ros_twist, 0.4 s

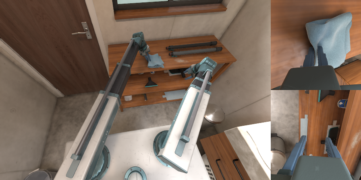R 518 -484 894, 42 0 -91, 91 0 42, 44. L 730 -236 892, 0 -41 -91, 0 -91 41, 8. Camera 30 -12 1558, 53 -8 -85, -15 -99 0

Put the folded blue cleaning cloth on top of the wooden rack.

right_twist: {linear: {x: 0.000, y: 0.000, z: 0.000}, angular: {x: 0.00, y: 0.00, z: 0.00}}
right_gripper: {position: 0.044}
left_twist: {linear: {x: 0.000, y: 0.005, z: -0.006}, angular: {x: 0.08, y: -0.01, z: 0.00}}
left_gripper: {position: 0.005}
